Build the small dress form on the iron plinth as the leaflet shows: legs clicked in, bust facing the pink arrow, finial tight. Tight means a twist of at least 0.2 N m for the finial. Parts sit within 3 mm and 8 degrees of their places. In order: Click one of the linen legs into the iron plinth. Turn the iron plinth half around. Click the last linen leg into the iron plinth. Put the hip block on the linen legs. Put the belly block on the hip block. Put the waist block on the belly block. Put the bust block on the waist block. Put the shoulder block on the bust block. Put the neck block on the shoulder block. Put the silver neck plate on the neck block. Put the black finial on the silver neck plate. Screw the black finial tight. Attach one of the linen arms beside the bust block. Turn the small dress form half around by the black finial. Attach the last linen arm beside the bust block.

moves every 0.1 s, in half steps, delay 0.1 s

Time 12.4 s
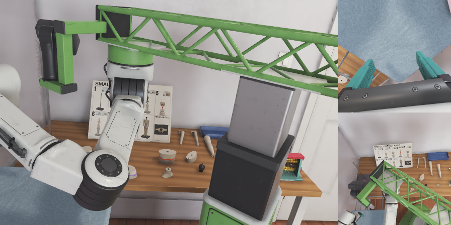C522 R407611399500600500444500417094e473587365

hold
R500496500
R500486500e500486500
R500472500e500472500
R500462500e500462500
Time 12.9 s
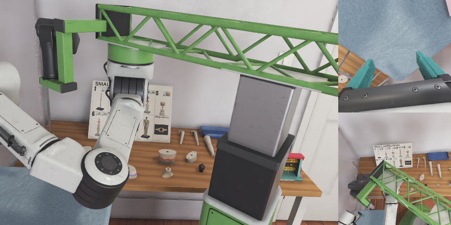C522 R407610399500600500444500417094e473586364

R500452500e498456500
R500446500e498450500
R500450500e498452500
R500454502e500456500
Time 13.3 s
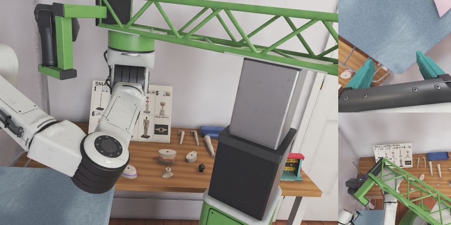C522 R407598399500600500444500417094e473576364

R500454502e500454500
R500454500e500454500
R500454500e500456500
R500456500e502456500
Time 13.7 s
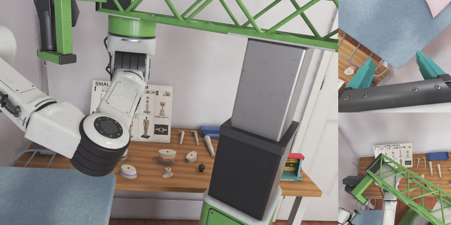C522 R407588399500600500444500417094e473566364

R500454500e500454500
R502456500e502456500
R500456500e500456500
R500458500e500458500
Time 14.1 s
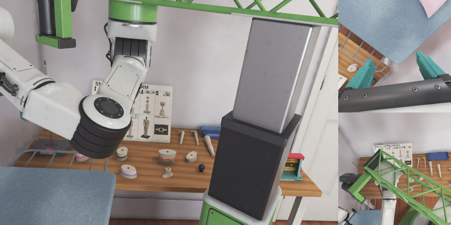C522 R407579399500600500444500417094e473556364

R500464500e502462500
R500476500e504472502
R500488500
hold
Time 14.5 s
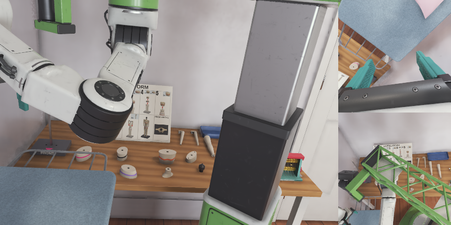C522 R407572399500600500444500417094e473549365

hold
hold
hold
hold
B496497500
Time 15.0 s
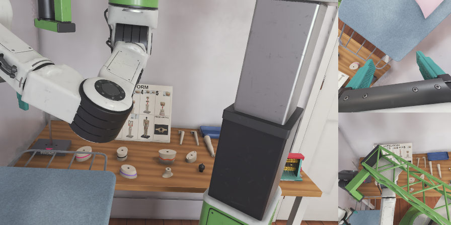C522 R407572399500600500444500417094e473548365

B489491500
B481485500
B474480500
B468475500
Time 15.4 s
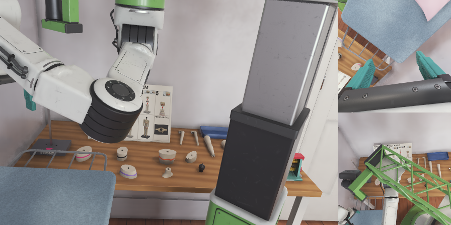C522 R413572399500600500444500417094e479548365

B462471500
B458468500
B456466500
B455466500
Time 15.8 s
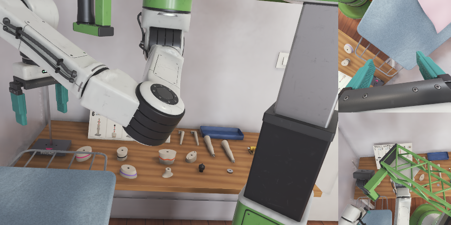C522 R433572401500600500444500417094e500548366

B456467500
B459468500
B464471500
B470476500
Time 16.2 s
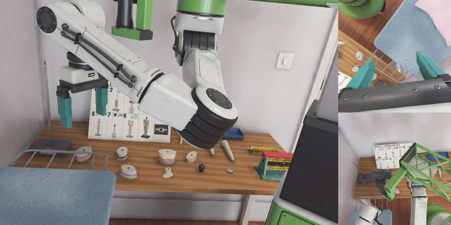C522 R455572402500600500444500417094e524548368

B476482500
B484488500
B493494500
hold
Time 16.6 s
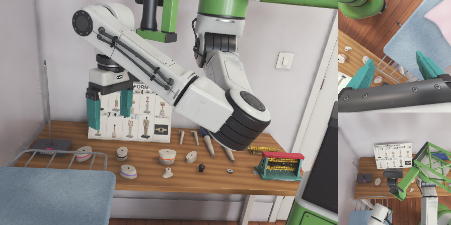C522 R470572403500600500444500417094e537548369

hold
hold
hold
R498500504
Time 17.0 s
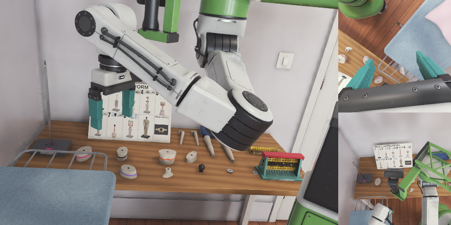C522 R472572403500600500444500417094e538548369

R495502510500502500500
R487504521502504500500
R484506529502506500500e478498499
R480510537504508500500e468494502
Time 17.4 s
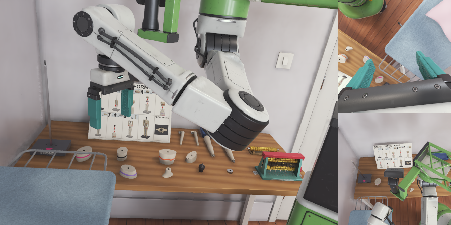C522 R470573405500600501443501418094e535549369

R477512548504510500500e460496503
R474512558504510500500e450498505
R476514568506512498500e444498508
R477516578508514497500e441500510
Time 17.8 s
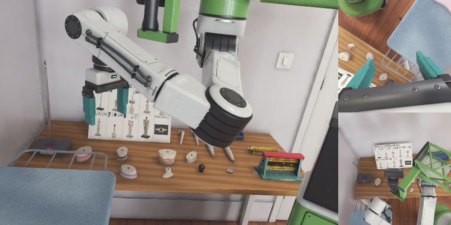C522 R465575415501600503437503422094e527548369

R480518587508516497500e433498514
R482520595508516497500e427494519
R489522603508516495500e419494525
R497522608508518493500e416500531
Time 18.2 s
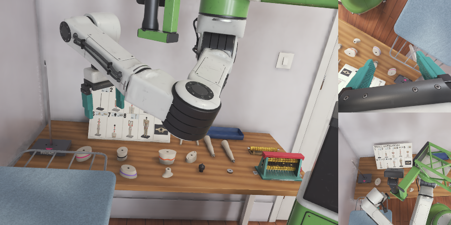C522 R461579434504600508429508430094e513547372

R505522614509520491500e414500538
R516522617509520491500e415496542
R528524620507518490500e411498550
R540524620507518488500e412496558
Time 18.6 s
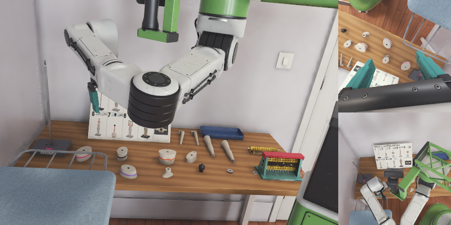C522 R461584458511599513421516441094e494546380

R550524615505520488500e414496564
R559524608503518490500e416492572
R569524604503518490500e421494579
R578524597501518488500e423494585
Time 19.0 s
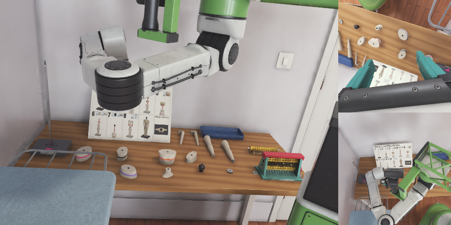C522 R470589480520597514416524452094e474545395

R588522587499516486500e430496591
R595520576499516486500e436490598
R600520566497516486500e442490602
R606520553495516486500e449492604
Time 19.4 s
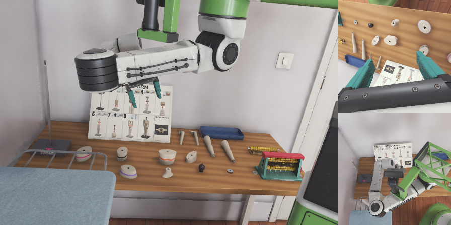C522 R490595502532594509413533464094e459543415

R609518539493516486500e459496609
R602518527493514492500e465488606
R575530519494510506500e473474608
R520552523502500526500e482460591
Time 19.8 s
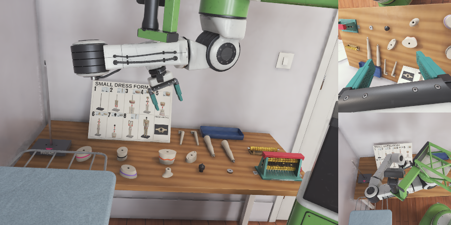C522 R512599511540592500412539472094e449541438

R464566538513490539500
R431564549519484541500e493446549
R421552551522482537500e497432544
R423540549524486533500e501440540
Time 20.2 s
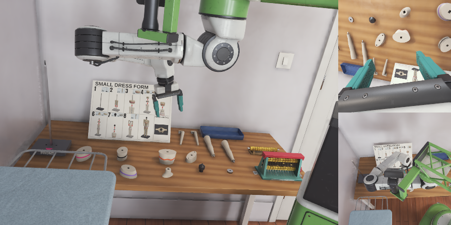C522 R509612518517598507407519469094e446532454

R435532544524492529500e503452542
R452530537522500523500e505448554
R476530528515506515500e508454564
R495526516509508509500e512464569
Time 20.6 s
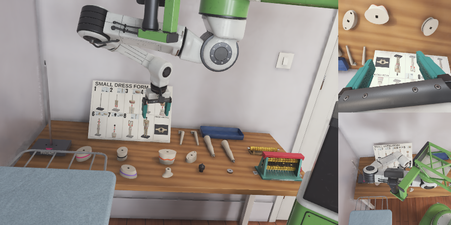C522 R495620528496597524406505465094e447520464

R505522510506510506500e514466565
R504516506504510504500e516468557
R502514504504510504500e515472549
R502512504502508502500e515476543
